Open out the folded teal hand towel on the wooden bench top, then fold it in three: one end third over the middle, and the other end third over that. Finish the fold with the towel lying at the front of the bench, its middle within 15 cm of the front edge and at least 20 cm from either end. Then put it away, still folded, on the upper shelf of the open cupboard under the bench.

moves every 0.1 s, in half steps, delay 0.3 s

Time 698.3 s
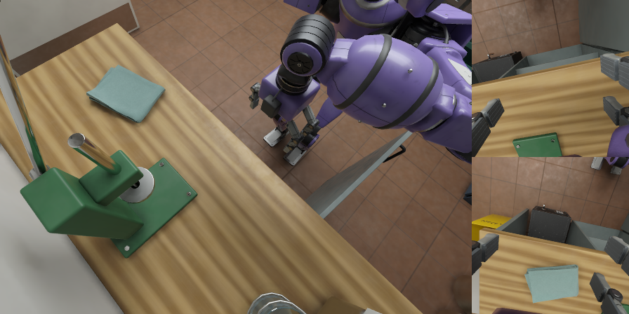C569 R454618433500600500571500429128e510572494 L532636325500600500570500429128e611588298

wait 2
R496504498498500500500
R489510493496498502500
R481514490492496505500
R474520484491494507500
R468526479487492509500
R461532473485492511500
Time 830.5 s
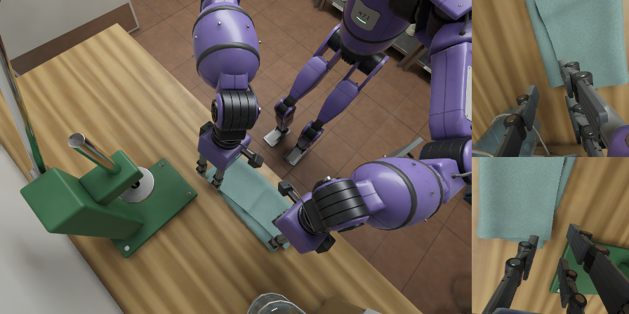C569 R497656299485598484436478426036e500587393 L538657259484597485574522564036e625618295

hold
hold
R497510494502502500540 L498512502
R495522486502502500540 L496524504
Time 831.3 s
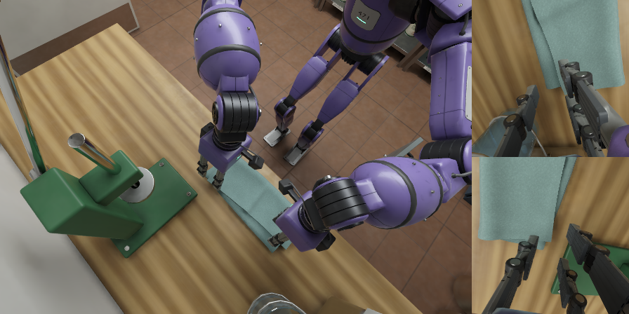C569 R497659297486598485435479427036e503590390 L538660260484598486574521564036e624620296

R495532486 L498534504e499524506
R500528496498500500500 L498526502
R498520502498500500500 L500522504
R499514506 L501514508
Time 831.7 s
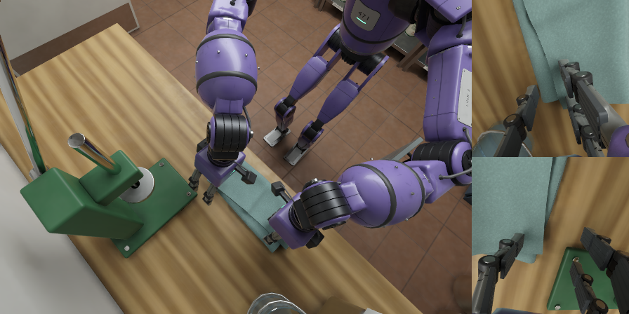C569 R494669292486598486433480429080e508597384 L536669261485598486573521565036e624624297

R504508520 L502508520
R506504538 L503506536
R507502552 L504504548
R509502555 L507504554
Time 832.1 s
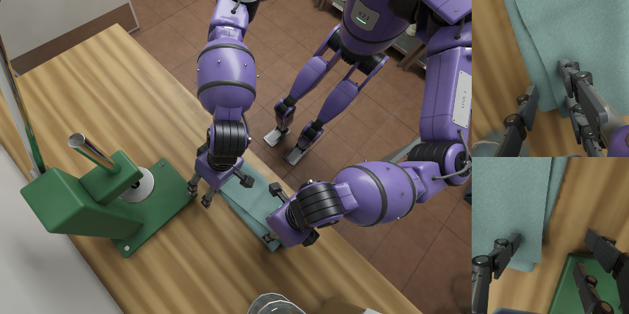C569 R494672293486598485433480429084e507598385 L536672262485598486573521565036e625626298

R509502555 L507504556502500500500
R509500555 L507504556
R509500557 L507502554
R509500555 L507502554
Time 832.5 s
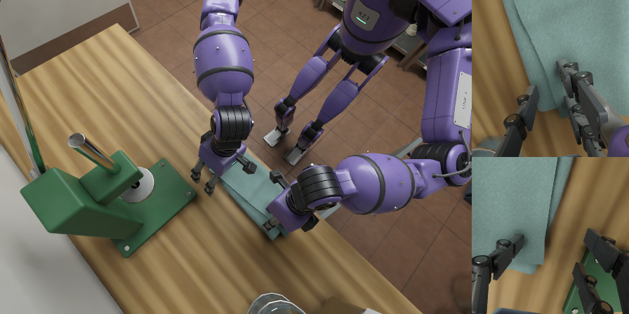C569 R496673303485598485433479429083e499595394 L537673271485598485573521565035e628628298

R508500543e481484534 L506502544
R505500532 L503502532
R503500516 L501504516
L501504506
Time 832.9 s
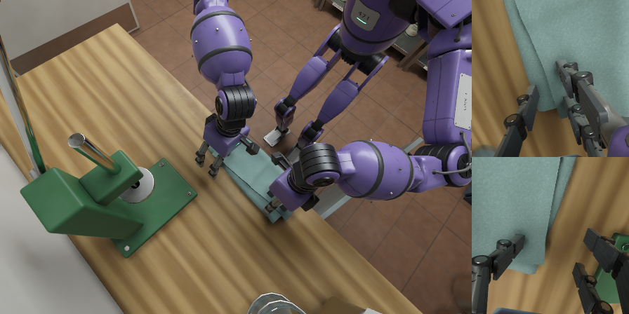C569 R498673315485598485433479429083e491593405 L539673282484598486573521565035e631630298

hold
hold
R500492500500500500516 L500492502
R498478500498500502500 L502480502498500502500
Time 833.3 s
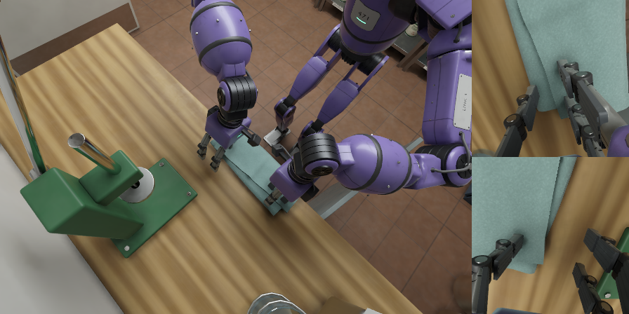C569 R499673319486598485433479429083e490591408 L539673287485598486573521565035e631631298

R498460498496500504500 L504462500496500504500
R504450500495500507500 L508446499495500507500
R518450502489502509500 L517434490495502509500
R535460509487502511500 L530432477493502509500e537476492
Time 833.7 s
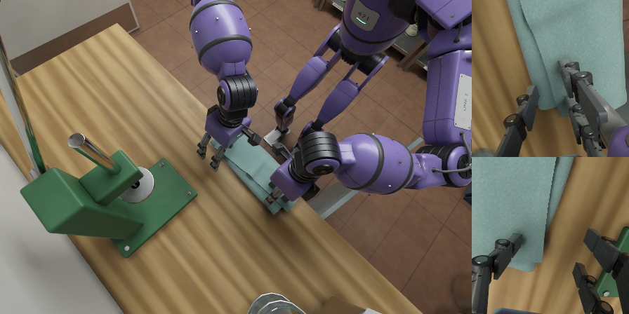C569 R499671319485598485433479429084e490590409 L539671287484598486573521565036e631630298

R551474513483504516500 L545430464491502509500
R564484516482504520500 L554430455491504511500
R570490518482504520500 L558430452491504511500
R572488515482506520500 L558430450491504511500
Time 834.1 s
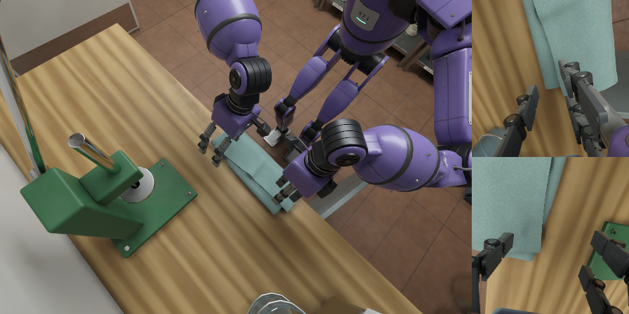C569 R503661320479595478434469431100e489584412 L543657284478596481572529563036e637625296

R570494516482506520500 L558430450491504511500
R568498514480504520500 L556428453489504513500
R567504510480504522500e533506443 L554426455489504513500
R567508506482504522500 L554426455489504513500
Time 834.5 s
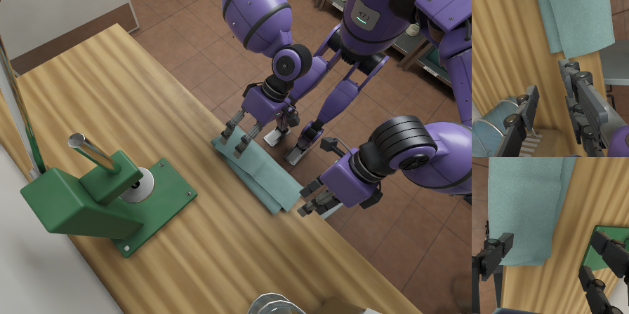C569 R519657324462585464438448441100e491581407 L557640273469591475571540558036e656614295

R563510504484504522500 L552428455489504513500
R557510505484504520500 L548432459491502513500e554470519
R545508504487502515500 L535450471493502509500
R528506503493502509500 L522468480494502505500
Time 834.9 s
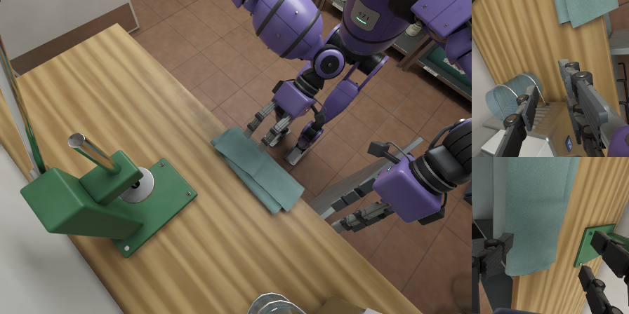C569 R534658326448572453447430452100e500584394 L569624263459585468567552552036e671605299

R512504501496500504500 L509486489
L502496496
R500500500
hold
